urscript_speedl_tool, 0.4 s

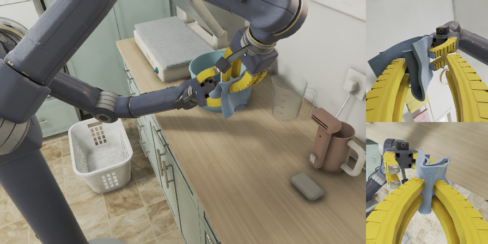R 97 406 651, -25 88 41, 47 48 -74, 8. L 83 430 689, 44 -58 -68, -31 -81 49, 61. Camera 740, -5 63 78, 100 7 0

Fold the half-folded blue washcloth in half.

speedl(in_tool([0.000, 0.000, 0.000, 0.00, 0.00, 0.00]), a=5) # right
rq_move(240) # right
speedl(in_tool([0.001, 0.023, -0.011, 0.00, 0.00, 0.00]), a=5) # left
rq_move(116) # left
